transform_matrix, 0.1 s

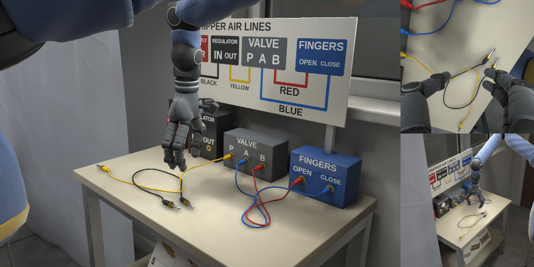R 618 -215 105, 1 2 -100, -100 5 -1, 72, tips 0 -48 176, 15 46 178, -15 46 178. Camera -191 -627 447, 87 40 -29, 42 -91 -1
matrix: -0.047 -0.999 0.010 0.618 -0.999 0.047 0.023 -0.215 -0.024 -0.009 -1.000 0.105; gripper: 0.072; thumb: 0.000 -0.048 0.176; index: 0.015 0.046 0.178; middle: -0.015 0.046 0.178

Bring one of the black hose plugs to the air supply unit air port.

matrix: 0.339 -0.941 0.003 0.605 -0.940 -0.339 0.023 -0.213 -0.020 -0.010 -1.000 0.106; index: 0.015 0.046 0.177
